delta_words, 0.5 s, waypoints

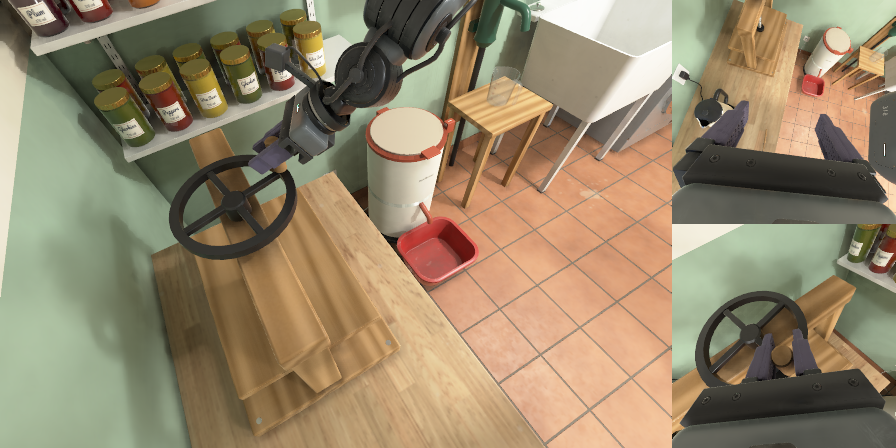R -151 343 381, -82 57 2, 3 0 100, 26. L 288 110 -145, -29 77 57, 84 -7 53, 94. Camera 1636, -8 81 57, 100 10 0

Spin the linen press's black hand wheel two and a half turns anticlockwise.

R left 101 away 32 cw 2 tipleft 3 close 2 L right 0
